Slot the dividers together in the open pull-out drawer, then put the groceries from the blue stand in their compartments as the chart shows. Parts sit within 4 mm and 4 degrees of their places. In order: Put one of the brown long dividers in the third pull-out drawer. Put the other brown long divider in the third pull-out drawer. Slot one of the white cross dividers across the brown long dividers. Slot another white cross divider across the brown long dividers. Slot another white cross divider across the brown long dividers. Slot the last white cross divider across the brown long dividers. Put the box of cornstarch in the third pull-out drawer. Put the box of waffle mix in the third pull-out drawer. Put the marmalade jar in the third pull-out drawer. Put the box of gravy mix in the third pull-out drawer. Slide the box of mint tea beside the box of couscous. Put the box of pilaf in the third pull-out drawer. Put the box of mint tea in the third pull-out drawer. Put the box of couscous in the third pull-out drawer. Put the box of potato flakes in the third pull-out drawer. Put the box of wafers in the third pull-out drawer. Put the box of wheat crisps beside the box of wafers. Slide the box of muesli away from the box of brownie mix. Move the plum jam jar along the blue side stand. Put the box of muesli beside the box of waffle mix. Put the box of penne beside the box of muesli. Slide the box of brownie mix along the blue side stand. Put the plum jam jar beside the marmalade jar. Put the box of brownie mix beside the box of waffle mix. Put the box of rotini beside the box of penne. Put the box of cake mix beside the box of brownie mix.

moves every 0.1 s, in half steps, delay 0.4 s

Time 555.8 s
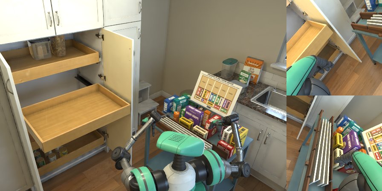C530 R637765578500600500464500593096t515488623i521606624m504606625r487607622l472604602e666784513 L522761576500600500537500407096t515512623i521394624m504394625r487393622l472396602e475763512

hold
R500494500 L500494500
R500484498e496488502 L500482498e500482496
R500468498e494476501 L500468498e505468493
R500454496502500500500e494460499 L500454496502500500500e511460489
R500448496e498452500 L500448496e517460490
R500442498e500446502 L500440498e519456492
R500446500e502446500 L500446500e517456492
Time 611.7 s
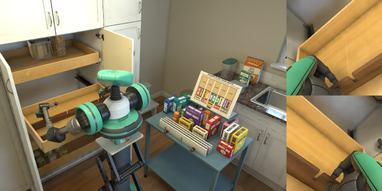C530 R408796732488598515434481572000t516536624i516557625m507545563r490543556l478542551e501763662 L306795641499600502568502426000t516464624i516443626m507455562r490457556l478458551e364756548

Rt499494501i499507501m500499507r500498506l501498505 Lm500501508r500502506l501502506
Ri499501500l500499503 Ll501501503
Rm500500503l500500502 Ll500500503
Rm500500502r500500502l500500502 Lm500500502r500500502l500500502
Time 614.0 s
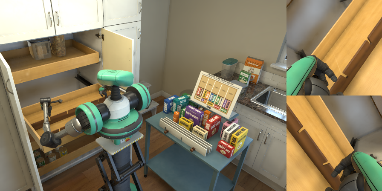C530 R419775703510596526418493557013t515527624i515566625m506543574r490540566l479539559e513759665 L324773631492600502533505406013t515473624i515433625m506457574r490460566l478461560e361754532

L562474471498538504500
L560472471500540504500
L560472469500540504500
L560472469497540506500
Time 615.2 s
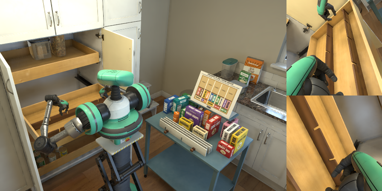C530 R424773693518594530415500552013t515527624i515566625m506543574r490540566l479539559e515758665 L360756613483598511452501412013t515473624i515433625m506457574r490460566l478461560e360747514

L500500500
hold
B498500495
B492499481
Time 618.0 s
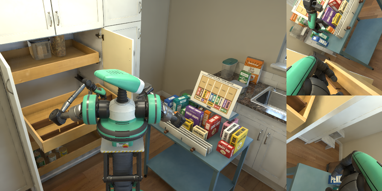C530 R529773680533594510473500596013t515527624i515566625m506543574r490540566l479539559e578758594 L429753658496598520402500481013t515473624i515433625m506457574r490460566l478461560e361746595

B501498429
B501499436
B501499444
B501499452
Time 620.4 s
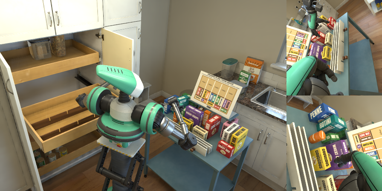C530 R580773640534594493521500598096t515489623i523604625m506604626r490540566l479539559e583758545 L482753668506598520405500530013t515473624i515433625m506457574r490460566l478461560e389746643

R513516508500510500500t500511502i501498500m500495500
R528536517500520500500t500516502i501492500m500489500
R543554527500528500500t500516501i500492499m500489500
R551560532500534500500t500511500m500489500
R554566535502538500500t500510500i500493499m500489500
R554566535502538500500t500513500i500489500m500489500
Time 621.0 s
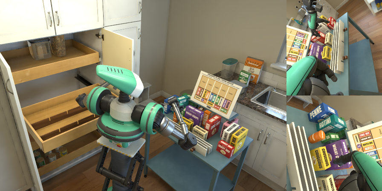C530 R581774641534594492524500597096t515490623i523600626m506606626r490540566l479539559e583758545 L482753668506598520405500530013t515473624i515433625m506457574r490460566l478461560e389746643

R553568532500538500500t500513500i500487500m500488500
R553566532500536500500t500510500i500488500m500488500
R551570532502534498500t500509500i500488500m500488500
R547570528502532498500t500509500i500488500m500487500
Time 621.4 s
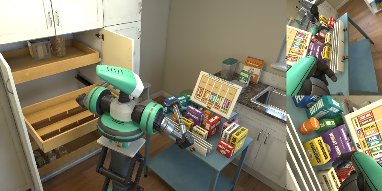C530 R591786646531594484545500589068t515508625i523591625m506590626r490540566l479539559e579761551 L482753668506598520404500530013t515473624i515433625m506457574r490460566l478461560e389746643

R530566520502522498500t500510500i500488500m500487500
R515552510t501505499i500497500m500496499
R504530502500502498500t502518494i499491497m500491496r500500498l500500498
R502512498t500502500i500497500m500497500r500499500l500500501
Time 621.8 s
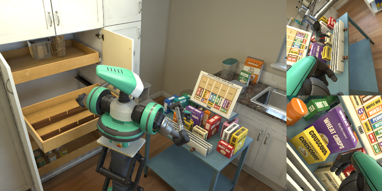C530 R602800652525594477566501575038t515522625i524574625m506575626r490540566l479539559e574764561 L482753668506598520404500530013t515473624i515433625m506457574r490460566l478461560e389746643

Rt501509497i499494498m500494498r500500499l500500499
R500500500t499492503i501503502m500502502r500500501l500500501
Rt500502500i500499500m500498500
Rt501512496i499494498m500494498r500501498l500501498
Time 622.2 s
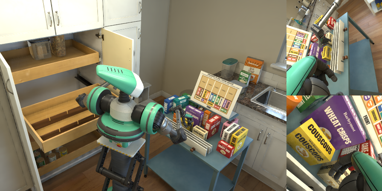C530 R606811655524594474573500568016t516534623i523564625m506564624r490540566l479539559e570765565 L482753668506598520405500530013t515473624i515433625m506457574r490460566l478461560e389746643

Rt500497500i501500500m500501500r500500501l500500501
R500498498t499492502i501503501r500500501l500500501
Rm500505502
hold
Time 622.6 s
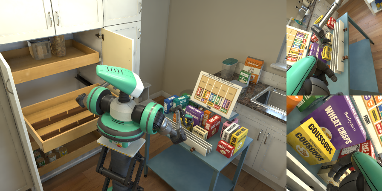C530 R606811655524594475573500568009t516537623i523561625m506560625r490540566l479539559e570765565 L482753668506598520405500530013t515473624i515433625m506457574r490460566l478461560e389746643

hold
R500516498
R500534498502500500500
R500544498
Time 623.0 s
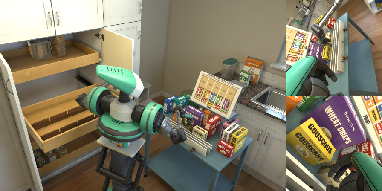C530 R606811655524594475573500568014t515533624i524562625m506562625r490540566l478539560e570765565 L482753668506598520405500530013t515473624i515433625m506457574r490460566l478461560e389746643

R500540500
R500536500
R500530500
R500518500
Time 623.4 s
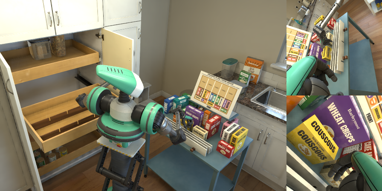C530 R606815654524594475573499568015t515532624i524562625m506562625r490540566l478539560e570765565 L482753668506598520405500530013t515473624i515433625m506457574r490460566l478461560e389746643

R500508498
hold
hold
Rt500503500i500498500m500498500
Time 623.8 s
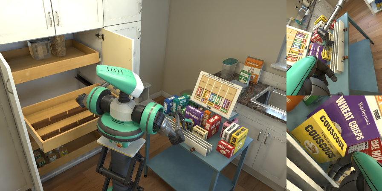C530 R606822654524594475573499568015t515532624i524562625m506562625r490540566l478539560e568767565 L482753668506598520405500530013t515473624i515433625m506457574r490460566l478461560e389746643

Rt500505500i500496500m500495500
Rt500505500i500496500
Rt500505500i500495500m500495500
Rt500501500i500495500m500495500
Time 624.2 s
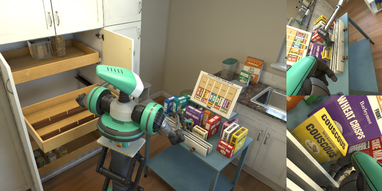C530 R606823654524594475573499568015t515532624i524562625m506562625r490540566l478539560e568767565 L482753668506598520405500530013t515473624i515433625m506457574r490460566l478461560e389746643

Rt500499500i500495500m500501500
Rt501507498i499498499m500498499r500500499l501500499
Rt502516495i498497498m500496497r500500497l501500497
Rt502521492i498494497m499492496
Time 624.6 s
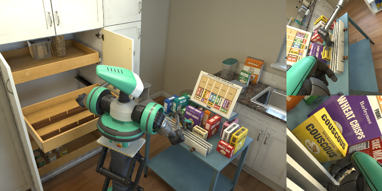C530 R606823654524594475573499568006t515536625i524557626m506557626r490540566l478539560e568767565 L482753668506598520405500530013t515473624i515433625m506457574r490460566l478461560e389746643

Rt502518493r500500497l501500497
Ri499491497m499491496r500500497l501500497
R500498500t502516494r500500497
Rr500500497l500500498
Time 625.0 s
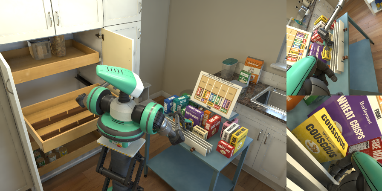C530 R606823654524594475573499568004t515538624i524556625m507557625r490540564l479539558e568767565 L482753668506598520405500530013t515473624i515433625m506457574r490460566l478461560e389746643

Rr500500497l500500498
hold
Rr500501498l500501498
R500494500
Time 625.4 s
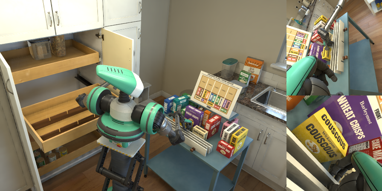C530 R606823654524594475573499568003t515538624i524556625m506556625r490540560l479539554e568767565 L482753668506598520405500530013t515473624i515433625m506457574r490460566l478461560e389746643

R500476500
R500452500r499501499l500501499
R500424498e521484496
R496406498500498500500e525480497
R482398498500492500500r500501499l500501500e525482493
R466404498500482500500
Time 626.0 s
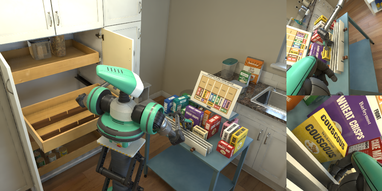C530 R606821654524594475573499568003t515538624i524556625m506556625r491541558l479540552e568767565 L482753668506598520405500530013t515473624i515433625m506457574r490460566l478461560e389746643

R450424496500472500500
R438446497500464500500
R432460494500460500500
R430462496500460500500
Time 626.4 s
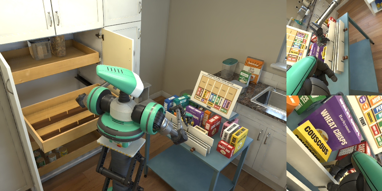C530 R604802654525594477571499571003t515538624i524556626m506556625r490542556l478542551e573763563 L482753668506598520405500530013t515473624i515433625m506457574r490460566l478461560e389746643

R430462494500460500500
R430462496500460500500
R432462496500460500500
R430462496500460500500
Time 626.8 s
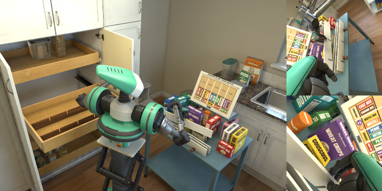C530 R593792654530594483554498584003t515538624i524556626m506556625r490542556l478542551e575763559 L482753668506598520405500530013t515473624i515433625m506457574r490460566l478461560e389746643

R430462496500460500500
R432462494502460500500
R434462496502460502500
R432462496500460502500
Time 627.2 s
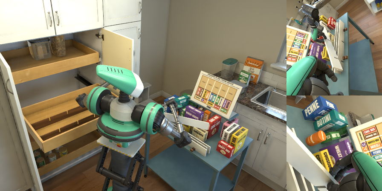C530 R579784654533594493528497596003t515538624i525556626m506556625r490542556l478542551e577763555 L482753668506598520405500530013t515473624i515433625m506457574r490460566l478461560e389746643

R434462496500462500500
R436464497502464500500
R448470496502470500500
R460478497500476500500
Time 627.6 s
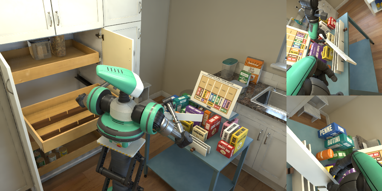C530 R565777653534594503500496600003t515538624i525556626m506556625r490542556l478542551e578762554 L482753668506598520405500530013t515473624i515433625m506457574r490460566l478461560e389746643

R478488497
R492494499500496502500
Rt501516494i497491496r500501499
hold
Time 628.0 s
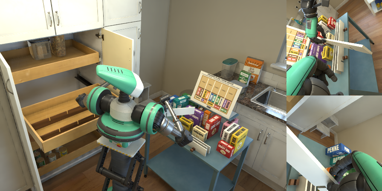C530 R553770653532594512476496597003t515538624i525556625m506556625r490542556l478542551e578760556 L482753668506598520405500530013t515473624i515433625m506457574r490460566l478461560e389746643

hold
hold
B499500502
B496500510
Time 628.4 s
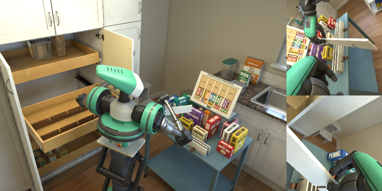C530 R550768653531594514470496595003t515538624i524556625m506556625r490542556l478542551e578760557 L482753668506598520405500530013t515473624i515433625m506457574r490460566l478461560e389746643

B492501521
B488501533
B484501545
B480501555
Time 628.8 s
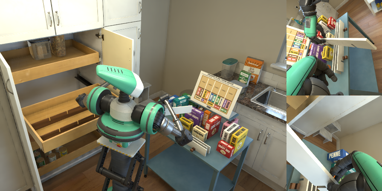C530 R550768653531594514470496595003t515538624i523556625m506556625r490543556l478542551e578760558 L481753668506598520404500529013t515473624i515433625m506457574r490460566l478461560e388746641

B477502564
B474502571
B472501577
B471501580
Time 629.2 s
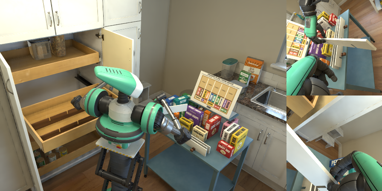C530 R539768655529594516462496592003t515538624i523556625m506556625r490543556l478542551e576760562 L470753665504598520402500521013t515473624i515433625m506457574r490460566l478461560e380746631

B470501583
B470501584
Rt500516495 B470501582
B472502579
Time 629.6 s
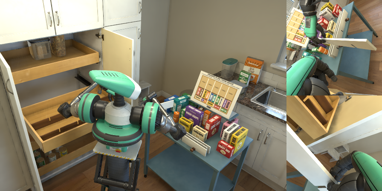C530 R515768657526594522445496583003t515538624i523556625m506556625r490543556l478542551e569760573 L445753653501598520400500502013t515473624i515433625m506457574r490460566l478461560e363746602

B473502574
B476501567
B479501558
B482501549
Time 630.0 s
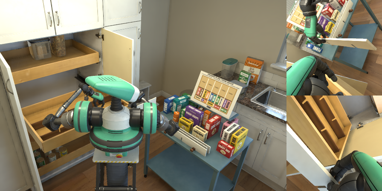C530 R486768653520594527427496568003t514538624i523556625m506556625r490543556l478542551e558760584 L419753632496598520402500478013t515473624i515433625m506457574r490460566l478461560e352746564

B486501539
B490501527
B495501515
B499500508
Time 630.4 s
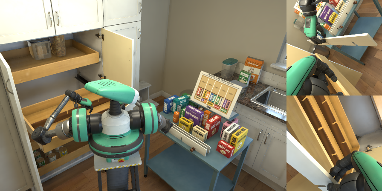C530 R463768644514594531415496553003t514538625i523555625m506556625r490543556l478542551e548760591 L402753611492598519408500460013t515473624i515433625m506457574r490460566l478461560e349746531

B505498511
B511495521
B516493533
B521491544
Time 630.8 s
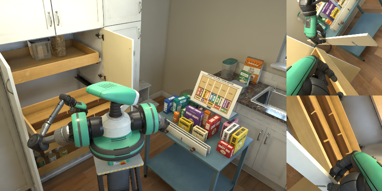C530 R454768639512594532411496545003t514538625i523555625m506556625r490543556l478542551e543760593 L396753601490598518412500452013t515473624i515433625m506457574r490460566l478461560e350746516

B526489555
B531487564
B534486571
Rt501517493i499492497 B537486577
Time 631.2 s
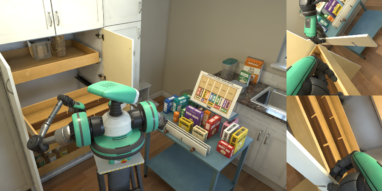C530 R448768642510594533408496540003t514538625i523555625m506556625r490543556l478542551e539760601 L392753600489598518415500447013t515473624i515433625m506457574r490460566l478461560e350746514

B539485581
B540485583
B540484584
B540485582
